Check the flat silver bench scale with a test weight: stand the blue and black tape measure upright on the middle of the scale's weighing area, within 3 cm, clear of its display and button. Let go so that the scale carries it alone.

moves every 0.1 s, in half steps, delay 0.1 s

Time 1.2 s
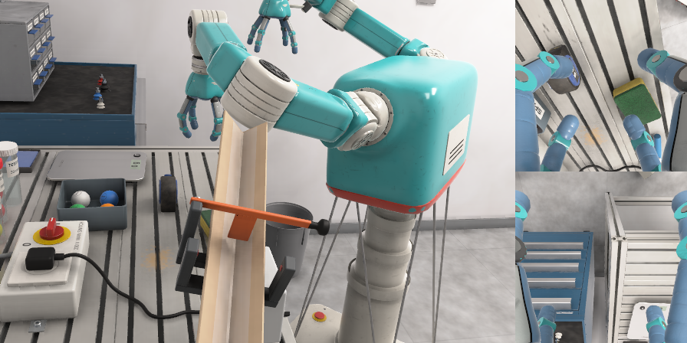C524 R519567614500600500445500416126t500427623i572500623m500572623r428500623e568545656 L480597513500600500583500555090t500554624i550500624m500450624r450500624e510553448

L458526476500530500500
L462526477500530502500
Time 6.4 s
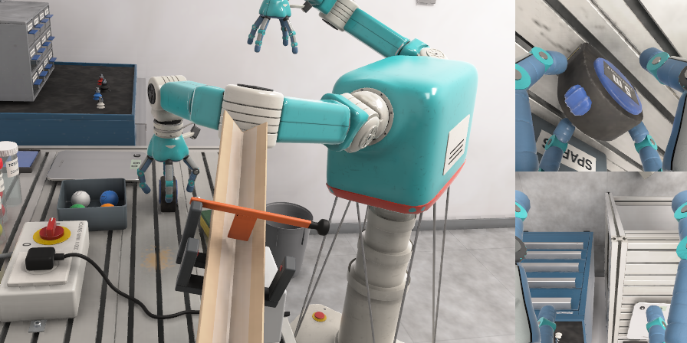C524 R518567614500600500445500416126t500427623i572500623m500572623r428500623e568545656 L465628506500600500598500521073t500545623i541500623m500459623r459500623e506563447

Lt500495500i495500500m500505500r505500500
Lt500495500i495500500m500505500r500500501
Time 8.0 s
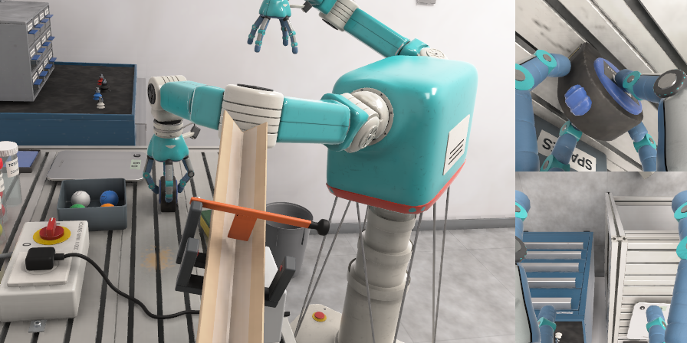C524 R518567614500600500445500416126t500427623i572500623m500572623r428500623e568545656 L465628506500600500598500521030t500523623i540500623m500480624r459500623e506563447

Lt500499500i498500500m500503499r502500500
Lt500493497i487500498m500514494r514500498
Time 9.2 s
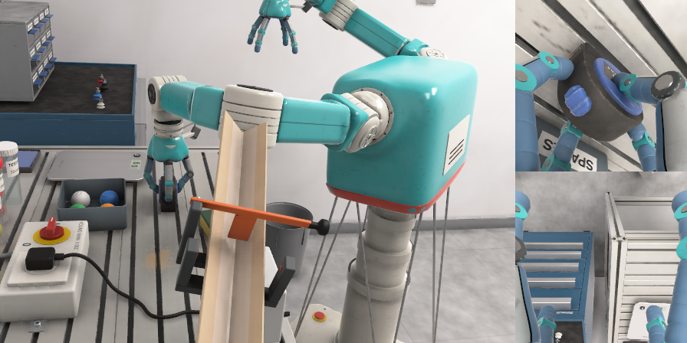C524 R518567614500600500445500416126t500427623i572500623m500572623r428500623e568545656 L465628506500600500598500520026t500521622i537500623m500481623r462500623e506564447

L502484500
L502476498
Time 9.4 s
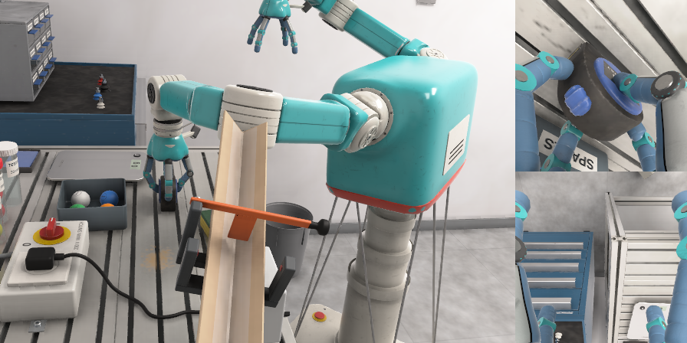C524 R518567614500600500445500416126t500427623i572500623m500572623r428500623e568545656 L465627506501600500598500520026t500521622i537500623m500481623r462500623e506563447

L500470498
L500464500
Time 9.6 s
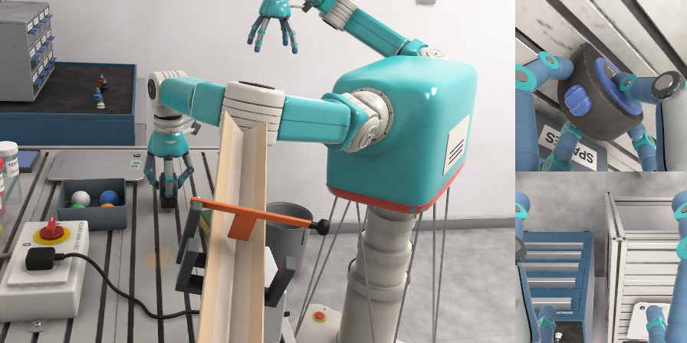C524 R518567614500600500445500416126t500427623i572500623m500572623r428500623e568545656 L465624506500600500598500520026t500521622i537500623m500481623r462500623e507562447

L498460502
L495456505
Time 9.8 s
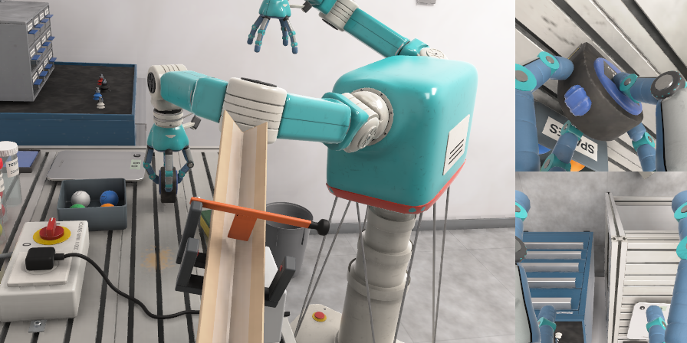C524 R518567614500600500445500416126t500427623i572500623m500572623r428500623e568545656 L464620506500600500598500520026t500521622i537500623m500481623r462500623e507561448

L492454508
L487452512
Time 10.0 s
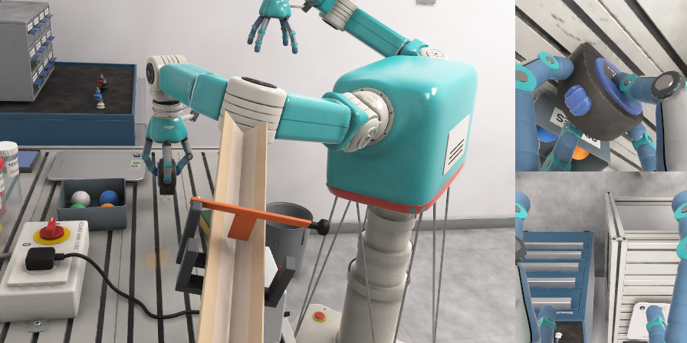C524 R518567614500600500445500416126t500427623i572500623m500572623r428500623e568545656 L463615507500600500598500520026t500521622i537500623m500481623r462500623e506562448

L478454516
L473460521
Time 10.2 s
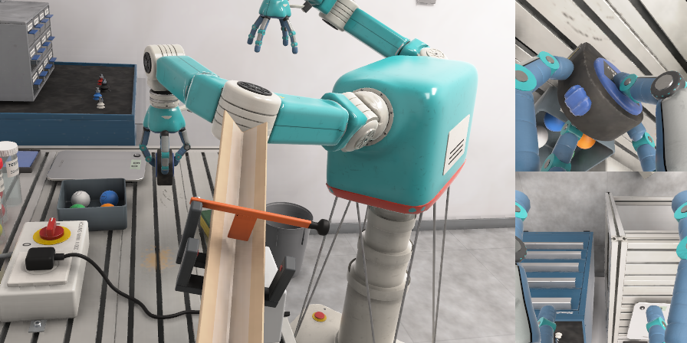C524 R519567614500600500445500416126t500427623i572500623m500572623r428500623e568545656 L461610509500600500598500520026t500521622i537500623m500481623r462500623e502566450

L465464527
L461468530e458526542
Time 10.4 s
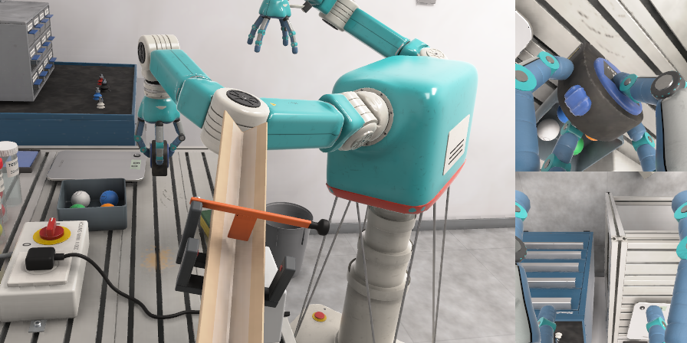C524 R518567614500600500445500416126t500427623i572500623m500572623r428500623e568545656 L458608511501600500598500520026t500521622i537500623m500481623r462500623e500568452

L456474531e464506543
L454480533e465498548
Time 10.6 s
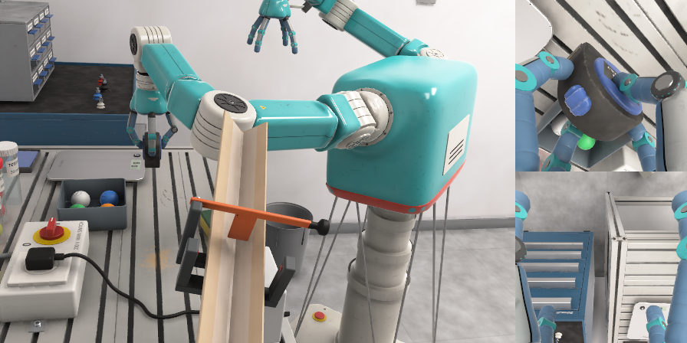C524 R518567614500600500445500416126t500427623i572500623m500572623r428500623e568545656 L452604515501600500598499520026t500521622i537500623m500481623r462500623e493572459

L451486536e469490548
L451488538e470486551
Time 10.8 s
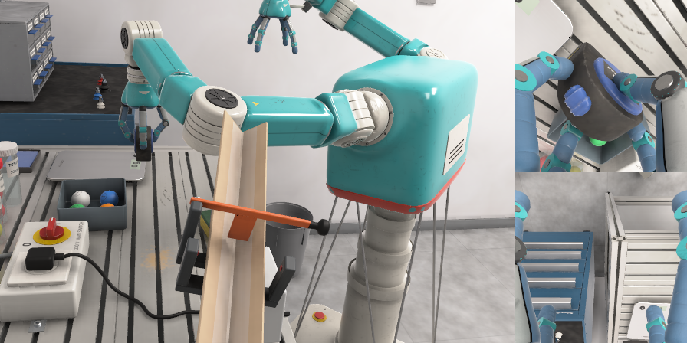C524 R518567614500600500445500416126t500427623i572500623m500572623r428500623e568545656 L447603519501600500598499520026t500521622i537500623m500481623r462500623e489571465

L451488536e472492551
L451492536e474496554
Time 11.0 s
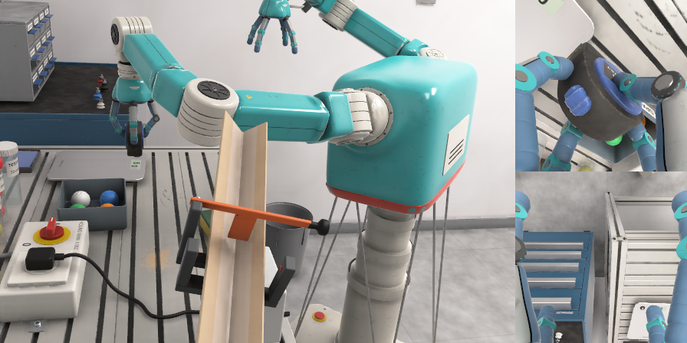C524 R518567614500600500445500417126t500427623i572500623m500572623r428500623e568545656 L442603522501600500598499520026t500521622i537500623m500481623r462500623e488570468

L451498536e475494556
L451498538e476496560
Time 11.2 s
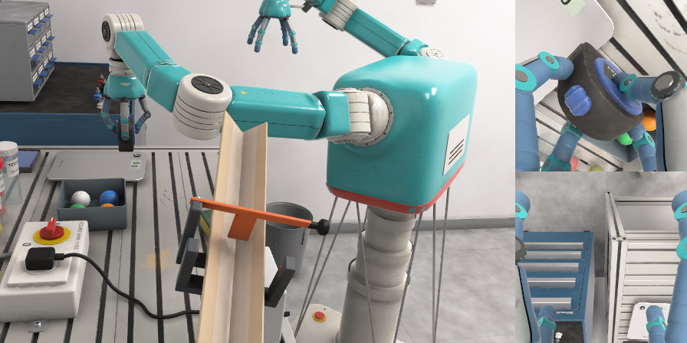C524 R518567614500600500445500416126t500427623i572500623m500572623r428500623e568545656 L435603527501600500598499520026t500521622i537500623m500481623r462500623e483569477

L451500536
L453502535
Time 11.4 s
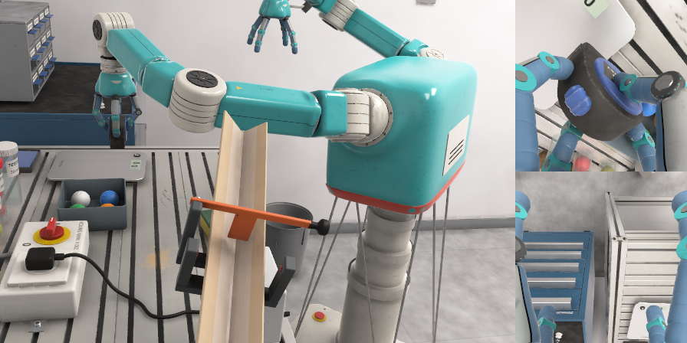C524 R518567614500600500445500417126t500427623i572500623m500572623r428500623e568546656 L430603532501600500598499520026t500521622i537500623m500481623r462500623e481569484

L456506531
L461510530
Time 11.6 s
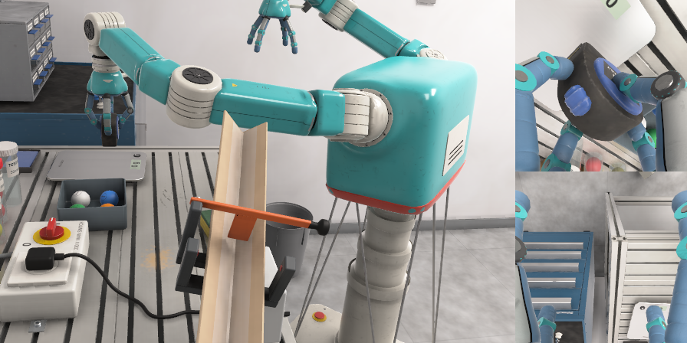C524 R518567614500600500445500416126t500427623i572500623m500572623r428500623e568545656 L424604535501600500598499520026t500521622i537500623m500481623r462500623e479570491

L463512529
L468516526
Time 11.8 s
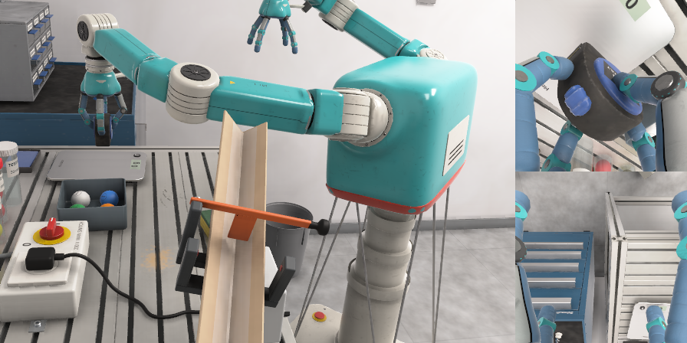C524 R518567614500600500445500416126t500427623i572500623m500572623r428500623e568545656 L420606538501600500598499520026t500521622i537500623m500481623r462500623e478570498

L473518521
L480522516
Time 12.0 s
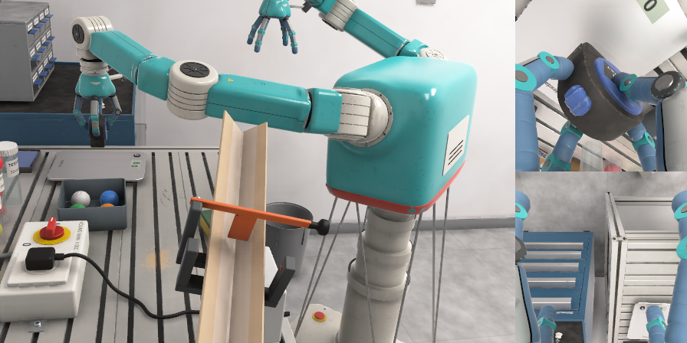C524 R518567614500600500445500416126t500427623i572500623m500572623r428500623e568545656 L417609541501600500598499520026t500521622i537500623m500481623r462500623e477571504

L485522511i471499489r529499489
L492522507i471499489r529499489
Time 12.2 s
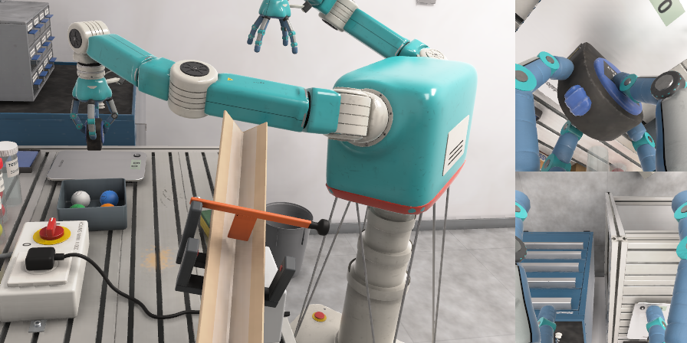C524 R518567614500600500445500416126t500427623i572500623m500572623r428500623e568545656 L415612542501600500598499520026t500521622i537500623m500481623r462500623e477572507

L498520502i471499490r529499490
L502516500i471499490r529499490
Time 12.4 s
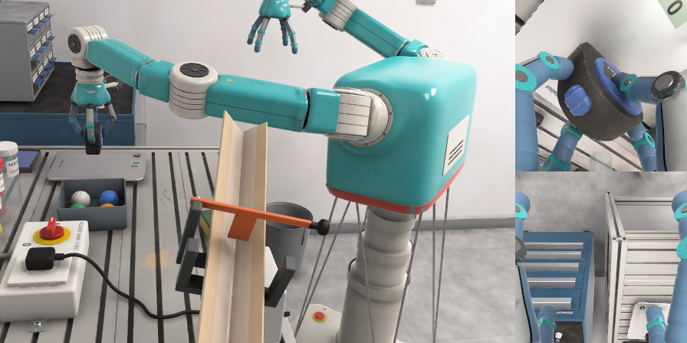C524 R518567614500600500445500416126t500427623i572500623m500572623r428500623e568545656 L414615543501600500598500520026t500521622i537500623m500481623r462500623e477573508

L502510500i471499490r529499490
L502504498i471499490r529499490
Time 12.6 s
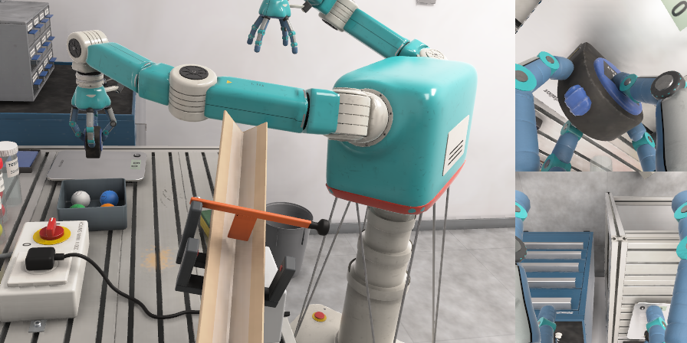C524 R518567614500600500445500416126t500427623i572500623m500572623r428500623e568545656 L414616543500600500598500520026t500521622i537500623m500481623r462500623e477574507

L502500498i471499490r529499490
Li471499490r529499490
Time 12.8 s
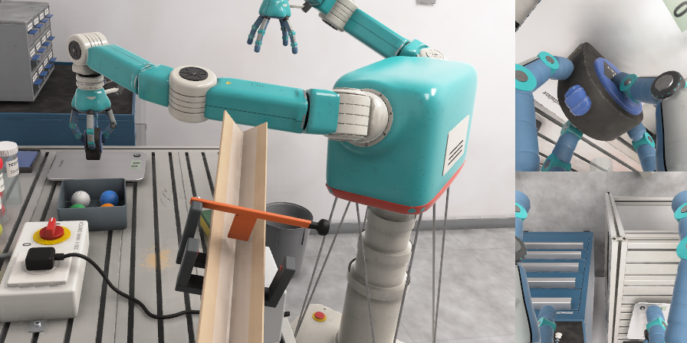C524 R518567614500600500445500416126t500427623i572500623m500572623r428500623e568545656 L414617543500600500598500520026t500521622i537500623m500481623r462500623e477574507

Li471499490r529499490
Li471499490r529499490
Li471499490r529499490
L502496500i471499490r529499490
L502498500i471498490r529498490
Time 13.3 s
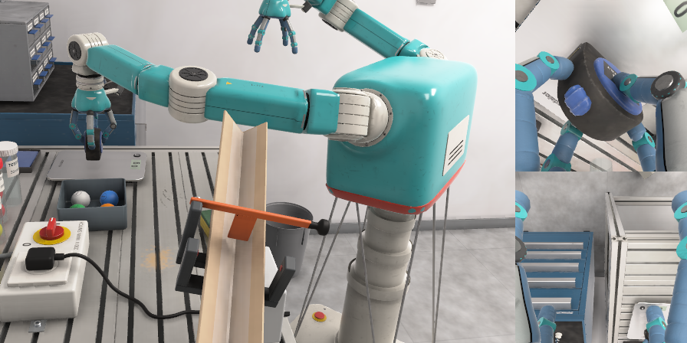C524 R518567614500600500445500416126t500427623i572500623m500572623r428500623e568545656 L414617543500600500598500520026t500521622i537500623m500481623r462500623e477574507

L502502498i471498490r529498490
L502506498i471498490r529498490
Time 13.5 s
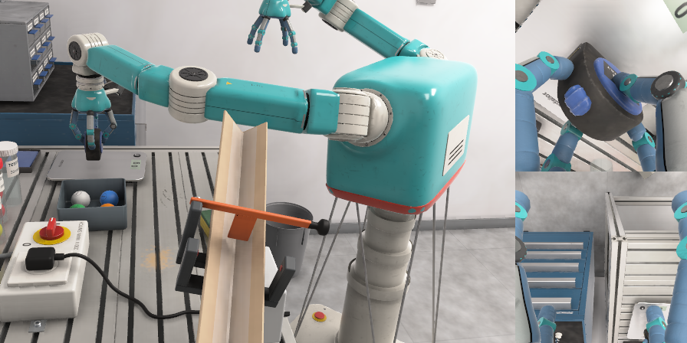C524 R518567614500600500445500416126t500427623i572500623m500572623r428500623e568545656 L414618543500600500598500520026t500521622i537500623m500481623r462500623e477575507

L502508498i471498490r529498490
L502508500i471498490r529498490
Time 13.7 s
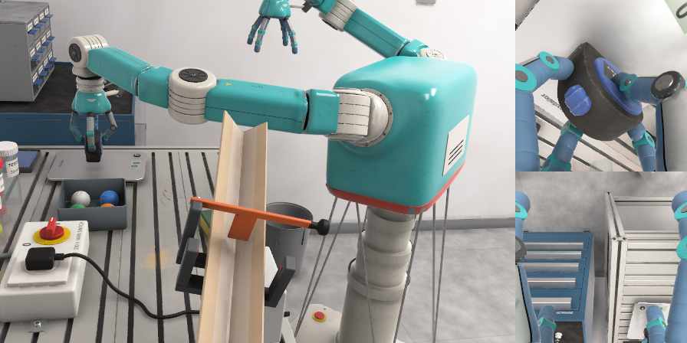C524 R518567614500600500445500416126t500427623i572500623m500572623r428500623e568545656 L414619543500600500598500520026t500521622i537500623m500481623r462500623e477575507

L502510500i471498490r529498490
L504510501i471498490r529498490
